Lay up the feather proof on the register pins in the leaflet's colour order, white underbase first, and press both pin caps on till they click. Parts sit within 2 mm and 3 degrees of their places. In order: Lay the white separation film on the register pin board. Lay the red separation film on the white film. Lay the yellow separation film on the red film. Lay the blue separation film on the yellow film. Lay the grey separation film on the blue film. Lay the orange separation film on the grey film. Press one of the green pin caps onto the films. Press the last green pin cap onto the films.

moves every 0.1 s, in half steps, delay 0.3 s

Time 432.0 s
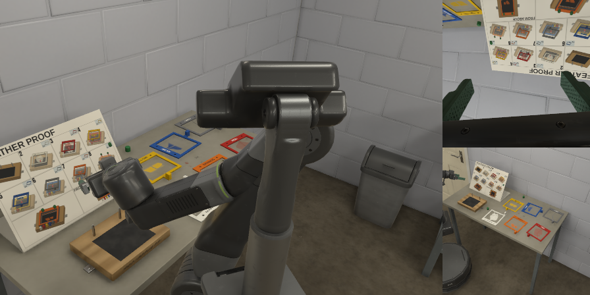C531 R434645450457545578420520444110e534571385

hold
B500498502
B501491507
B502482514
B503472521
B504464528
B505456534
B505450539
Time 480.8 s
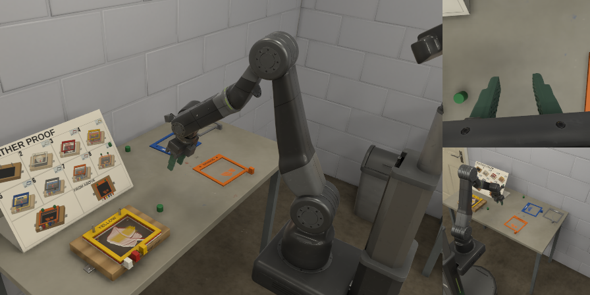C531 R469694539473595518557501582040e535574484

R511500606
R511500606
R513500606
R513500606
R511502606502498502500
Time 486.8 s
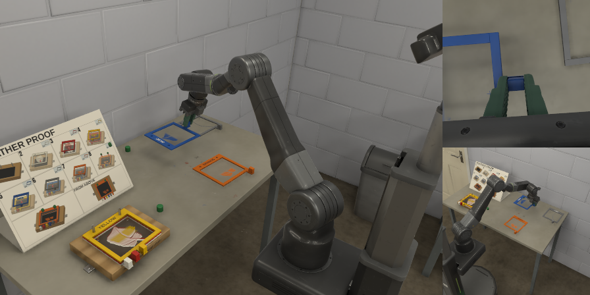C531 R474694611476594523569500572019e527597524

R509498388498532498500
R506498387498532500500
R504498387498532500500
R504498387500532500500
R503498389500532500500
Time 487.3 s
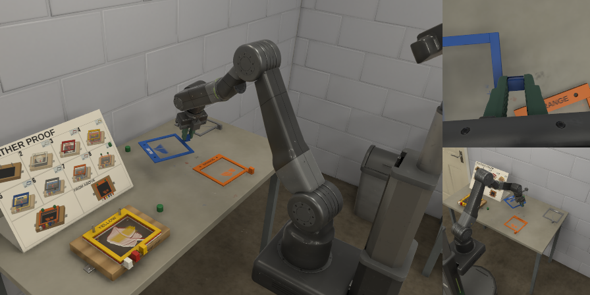C531 R476694584483594529586500551019e528586508

R501498390498532500500
R500498388498532500500
R500498388498532500500
R498498388498532500500
R496498389498532502500
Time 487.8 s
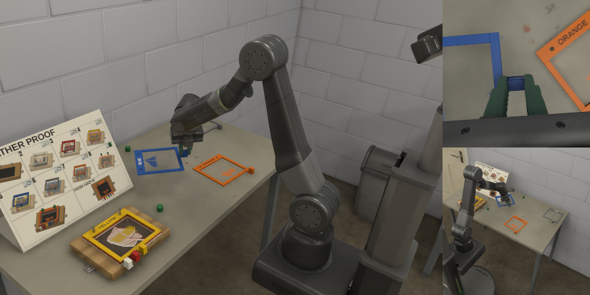C531 R476694554493594533597499523019e531578490

R496498389500532502500
R496498389500532500500
R492500387498532500500
R490500388496532501500
R488498388498532500500
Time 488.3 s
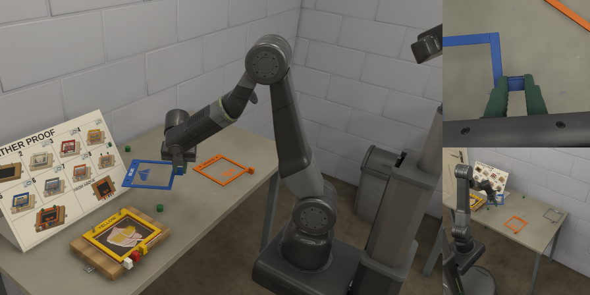C531 R474693524502594534600500494019e532575476

R486498389498534500500
R484498389498534500500
R480498390498532500500
R476498389498530500500
R472500389498526500500
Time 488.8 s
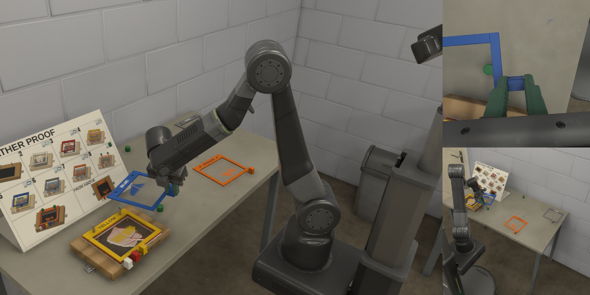C531 R471693494512594532593500464019e530575464

R471502394498520500500
R473504403498512500500
R478510419498506500500
R482516442
R489518463
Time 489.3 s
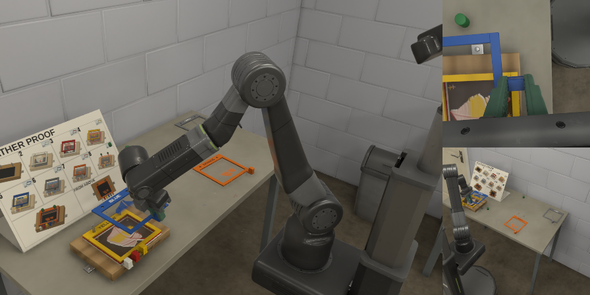C531 R463693465519594528583500444019e524578452

R497512482
hold
hold
R500498502
hold
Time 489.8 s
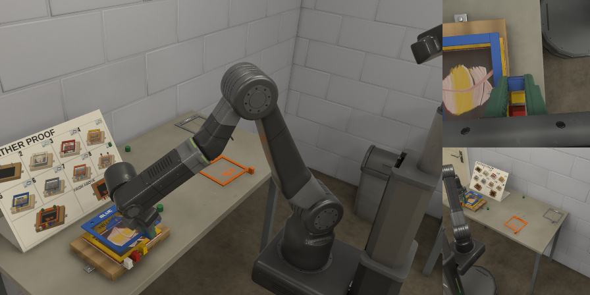C531 R460697454520594527582500443019e519582445

hold
R503498504
R503500505
hold
R502498502
hold
